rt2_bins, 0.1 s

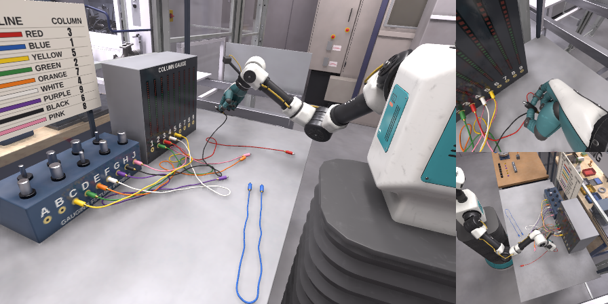R 542 -424 152, 30 51 -80, 45 -82 -35, 2, tips 19 34 106, 19 57 108, 6 45 63, -10 43 56, -22 42 51. Base. Camera 244 512 515, 22 -85 -48, -95 -30 8

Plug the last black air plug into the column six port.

0 138 132 122 126 126 115 255 128 129 128 128 127 127 128 128 128 128 128 128 128 128 128 128 128 128
